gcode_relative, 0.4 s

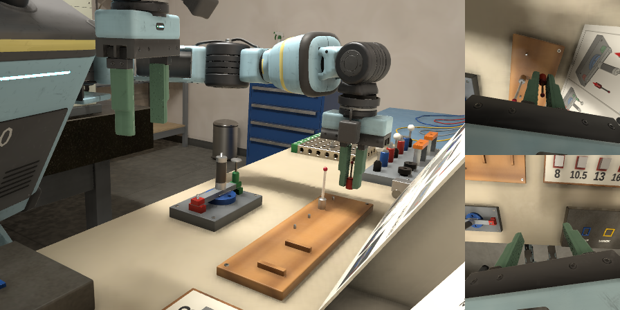R 440 -131 212, 0 0 -100, 0 -100 0, 70. L 679 190 68, 0 0 -100, 96 -28 0, 13. Camera 696 -588 310, -29 92 -26, 95 31 4

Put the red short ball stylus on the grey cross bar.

T2 G91 G1 X-3.5 Y-2.5 Z45.5 A0.0 B0.0 C0.0 S9.2
